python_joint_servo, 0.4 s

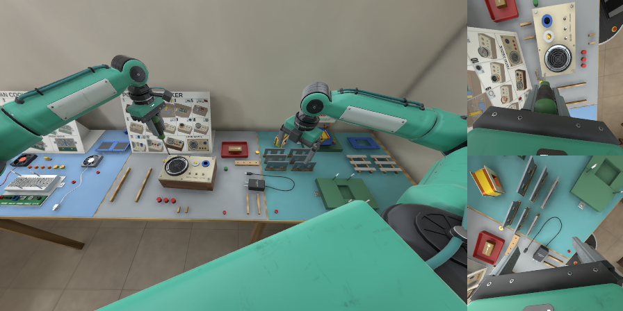R joints 76 79 -73 129 90 -94 -61, 425 -373 185, 0 0 -100, -94 -34 0, 110. L joints 92 23 -85 80 92 -96 -74, 660 79 231, -2 -2 -100, -74 67 0, 29. Torso joints 626. Base. Head -20 49. Camera 129 -28 612, 62 -23 -75, -34 -94 0
right.servo_j([1.327, 1.379, -1.271, 2.246, 1.568, -1.641, -1.058])
right.gripper.move(0.110)
left.servo_j([1.608, 0.394, -1.476, 1.403, 1.610, -1.676, -1.298])
left.gripper.move(0.029)
torso.move(0.626)
base.move(0.000, 0.000, 0.000)
head.move(-0.351, 0.849)

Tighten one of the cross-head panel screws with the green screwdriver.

right.servo_j([1.333, 1.379, -1.266, 2.246, 1.576, -1.648, -1.058])
left.servo_j([1.634, 0.399, -1.507, 1.409, 1.618, -1.638, -0.369])
left.gripper.move(0.000)
torso.move(0.622)
head.move(-0.352, 0.849)
